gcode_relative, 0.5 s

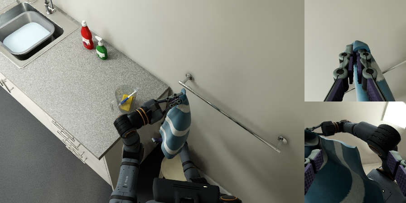R 490 1 175, -24 54 81, -39 71 -59, 98. L 441 -30 594, 45 -89 0, -85 -43 -29, 2. Camera -105 162 1505, 50 -8 -86, -9 -100 5

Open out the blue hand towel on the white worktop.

T1 G91 G1 X0.0 Y-0.8 Z-0.5 A0.2 B-0.2 C0.0 S56.6
T2 G91 G1 X0.0 Y0.0 Z0.0 A0.0 B0.0 C0.0 S0.0
